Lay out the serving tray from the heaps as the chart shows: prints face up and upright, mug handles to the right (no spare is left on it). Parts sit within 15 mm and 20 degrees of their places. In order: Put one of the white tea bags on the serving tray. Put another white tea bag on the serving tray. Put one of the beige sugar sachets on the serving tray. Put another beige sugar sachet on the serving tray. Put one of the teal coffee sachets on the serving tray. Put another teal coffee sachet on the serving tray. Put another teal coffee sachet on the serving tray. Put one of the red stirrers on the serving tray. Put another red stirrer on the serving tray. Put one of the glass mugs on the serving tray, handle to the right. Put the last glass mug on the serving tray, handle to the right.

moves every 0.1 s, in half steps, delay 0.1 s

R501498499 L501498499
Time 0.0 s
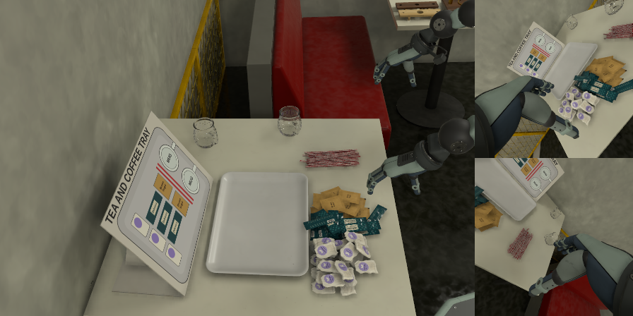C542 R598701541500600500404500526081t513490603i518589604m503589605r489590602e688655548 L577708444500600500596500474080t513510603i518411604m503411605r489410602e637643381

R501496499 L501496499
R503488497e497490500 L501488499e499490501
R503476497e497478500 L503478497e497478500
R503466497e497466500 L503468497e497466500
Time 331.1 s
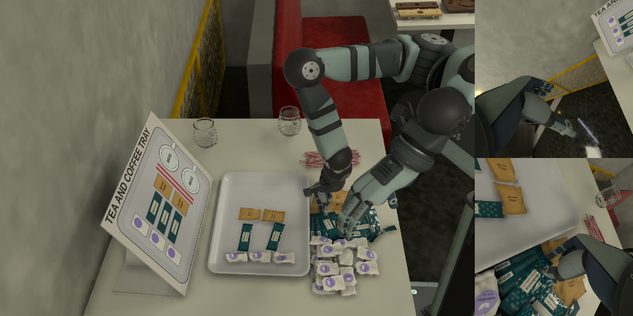C542 R543762478507595471476530592009t513524605i513555605m505537562r491534556e529647480 L544655379500600500591500542080t513510603i518411604m503411605r489410602e631590370

R501496499503500500500t500502500i500499500m500500501r500499500
R504496496514500503500t500504500i500496500
R504494493522500506500t500502499i500498499m500500501r501500500
R503494492527500508500t501507498i501493498m500500498r500501498
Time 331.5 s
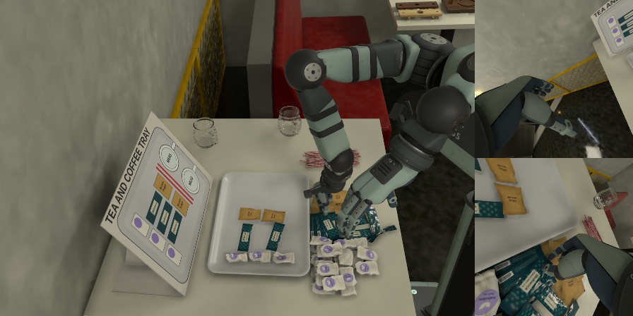C542 R543762478507597476476525594004t513528605i513552605m505537563r491533556e529647477 L544655380500600500591500542080t513510603i518411604m503411605r489410602e631590370

R503496492531500509500t500502500i500498500m500500499r500501500
R504498490534500509500t500502501i500499501
R506498492530500508500i500500501m500500501
R506498494520500506500t499503501i500497501
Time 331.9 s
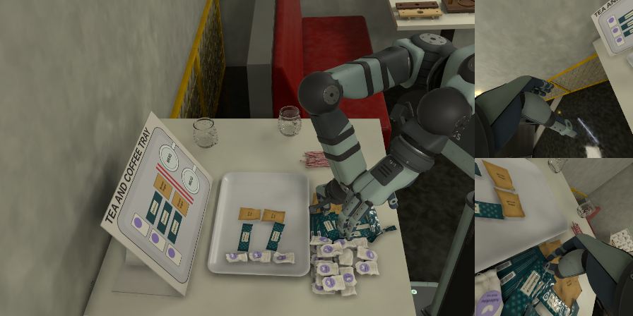C542 R543761476501600499475501597000t513531604i513549605m505537562r492534555e535651461 L544655379500600500591500542080t513510603i518411604m503411605r489410602e631590370

R503500497510500504500t500505500i501496500
Rt500506500i501495500
Rt500506500i501494499
R500498503500500500500t500506499
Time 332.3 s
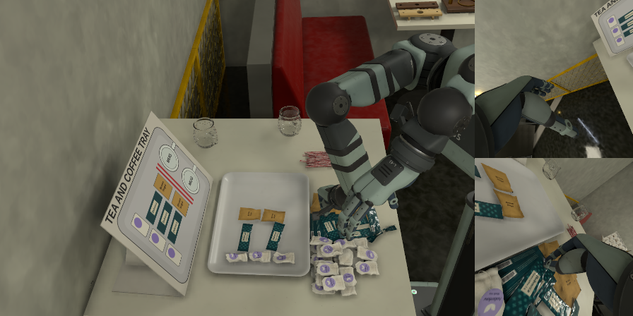C542 R544761476498600506475494597000t513535605i514546606m505537562r492534555e539654456 L545655379500600500591500542080t513510603i518411604m503411605r489410602e631590370

Ri501494498
Rt500507498i500495498
Rt501512497i501491497m500500499r500500499
Rt502516495i502487495m500500497r500500497
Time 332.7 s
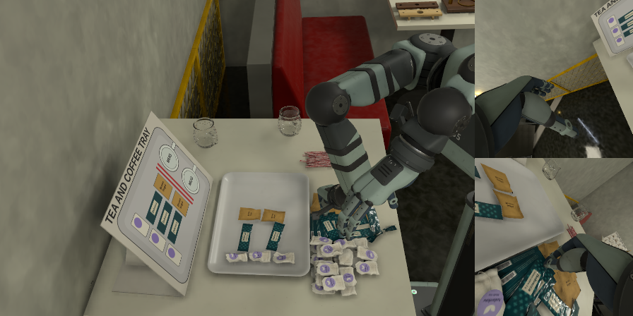C542 R544761476498600506475494597000t512536605i514545606m505537562r492534555e539654456 L544655379500600500591500542080t513510603i518411604m503411605r489410602e631590370

Rt501503499i501496499
Rt501500499i501497499r500500499
Rm500499500r500500501
Ri500497499m500500502
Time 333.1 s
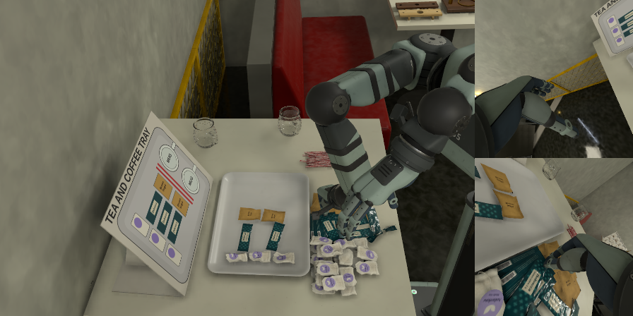C542 R544761476498600506475494597000t512536605i514545606m505537560r492534553e539654456 L544655379500600500591500542080t513510603i518411604m503411605r489410602e631590370

Rt502513495i502486495m500500499r500500499
Rt502514495m500500497r500500498
Rm500500497
Rt501509497i500492497m500500497r500500498
